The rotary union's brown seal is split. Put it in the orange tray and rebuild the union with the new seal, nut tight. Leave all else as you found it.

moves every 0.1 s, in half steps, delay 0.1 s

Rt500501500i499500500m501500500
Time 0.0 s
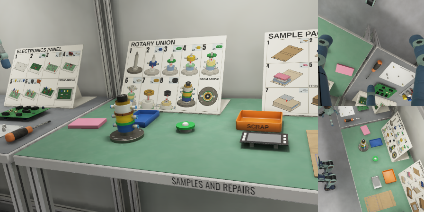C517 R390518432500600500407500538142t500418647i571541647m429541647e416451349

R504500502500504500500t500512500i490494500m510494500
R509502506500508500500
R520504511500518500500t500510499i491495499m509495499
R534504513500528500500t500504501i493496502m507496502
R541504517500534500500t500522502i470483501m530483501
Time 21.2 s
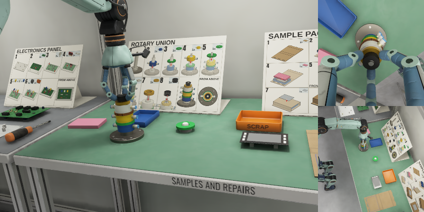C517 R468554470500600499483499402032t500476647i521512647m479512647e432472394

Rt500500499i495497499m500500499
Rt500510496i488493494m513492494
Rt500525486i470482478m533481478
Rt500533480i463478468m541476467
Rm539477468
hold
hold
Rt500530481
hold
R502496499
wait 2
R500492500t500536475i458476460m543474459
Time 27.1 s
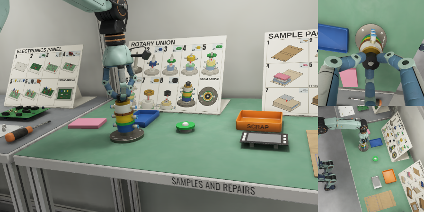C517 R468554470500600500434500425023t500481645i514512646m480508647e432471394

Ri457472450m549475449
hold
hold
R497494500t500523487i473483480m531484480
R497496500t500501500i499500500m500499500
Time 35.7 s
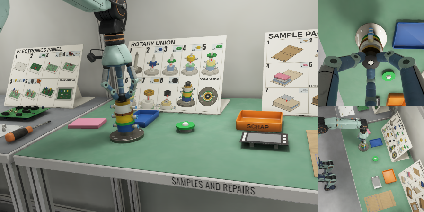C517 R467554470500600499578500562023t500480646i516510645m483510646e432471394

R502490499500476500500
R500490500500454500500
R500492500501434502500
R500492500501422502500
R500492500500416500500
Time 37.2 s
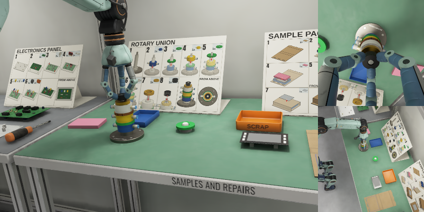C517 R467554470500600500410500544023t500480646i517510645m483510646e432471393

R501494502500414500500
R501494502500416500500
R501492502500416500500
R501492502500414500500
R500492500500418500500
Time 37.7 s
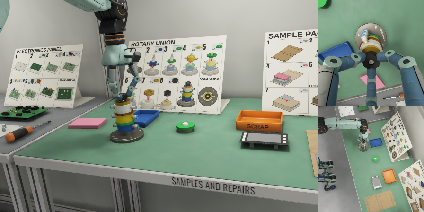C517 R467554470500600499406499467023t500481646i517510646m484511646e432472394

R502492499502426499500t499540470i455474450m545472449
R502492499502446499500
R503492500500464500500
R503492500500482500500
hold
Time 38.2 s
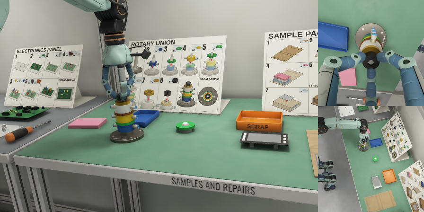C517 R468554470500600499435499424023t500481646i516511645m483510646e432471394

hold
R502494499t500532479i463477466m540477465
R502496499t500512495i485491492m516490492
Rt500499500i501500500m499500500
R502498499t500497500i502501500m498501500
R500500500t500495500i504502500m497502500
R498502501500504500500t500492500i506503500m494503499
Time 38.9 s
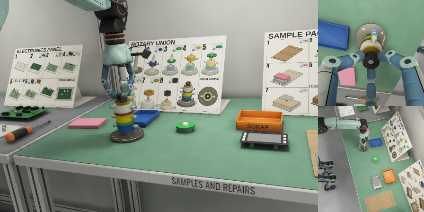C517 R468553470500600500436500423029t500478646i519512646m480512647e432471393

R500504500500516500500t500494500i507503500m494503499
R500504500500532500500t500497500i504502500m496502499
R500502500500560500500m499501500
R500500500500584500500
R500500500498598501500
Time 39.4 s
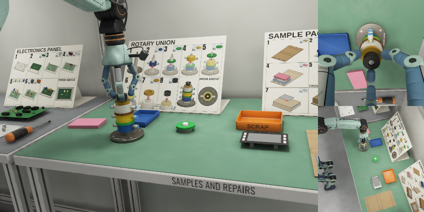C517 R468554470500600500414500449042t500471646i525515646m475515646e432471393

R500500500498604501500
R500500500500604500500
R499500498500606500500
R499500498500606500500
R500500500500606500500
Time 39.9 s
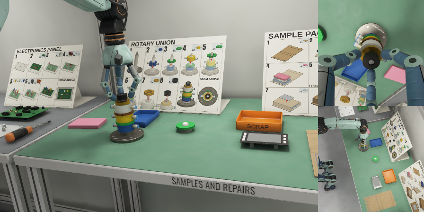C517 R467554470500600500410500543042t500471646i525515646m475515646e432471393

R501500502500604500500
R501498502500606500500
R500498500500608500500
R498500501500606500500
R498500501500606500500
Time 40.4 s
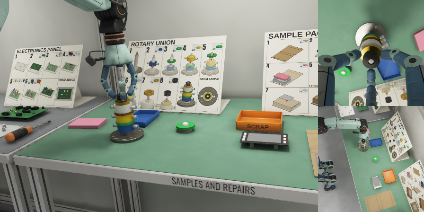C517 R468554470500600500487500599042t500471646i525515646m475515646e432471393

R499500498500606500500
R499500498500604500500
R500500500500604500500
R500500500500606500500
R500500500500606500500
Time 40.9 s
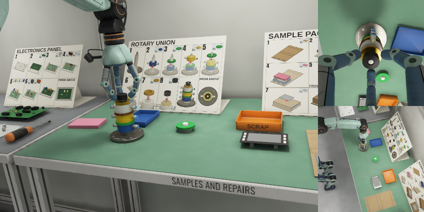C517 R467554470500600500575500566042t500471646i525515646m475515646e432471394

R500500500500606500500
R502502499500606500500
R502502499500606500500
R500500500502606499500
R500500500502606499500
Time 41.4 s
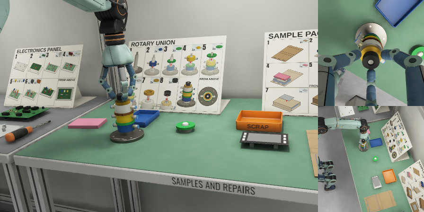C517 R468554470500600500596500472042t500471646i525515646m475515646e432472394

R500500500500604500500
R501500502500604500500
R501500502500604500500
R500500500500602500500
R499500498500596500500
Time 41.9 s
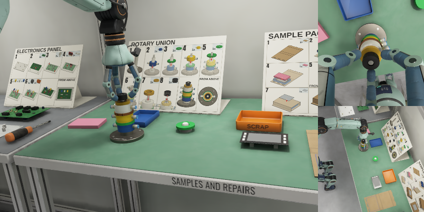C517 R468554470500600500530500405042t500471646i525515646m475515646e432471394

R500500500500570500500
R500500500499544498500
R500500500499522498500
hold
hold
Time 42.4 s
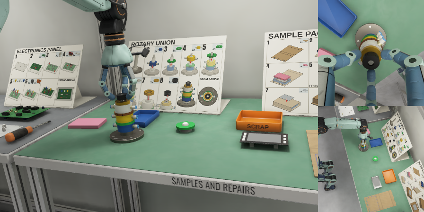C517 R468554470500600499483500402042t500471646i525515646m475515646e432471394

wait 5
R500502500t500504500i497498500m503497500
hold
Rt500504500m504498500
Rt500504500i497498500m504498500
Rt500504500i497498500m504498500
